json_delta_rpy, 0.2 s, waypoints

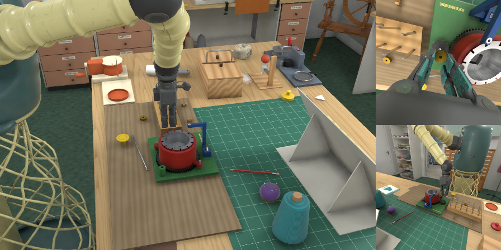R 588 -200 124, 0 0 -100, -26 -97 0, 24. Base. Camera 218 -1276 919, 31 75 -58, 92 -38 0

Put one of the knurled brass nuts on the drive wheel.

{"arm": {"position": {"x": -0.2, "y": 0.0, "z": -15.3}, "rotation": {"roll": 0.1, "pitch": -0.1, "yaw": 0.0}, "grip": 0.11}}
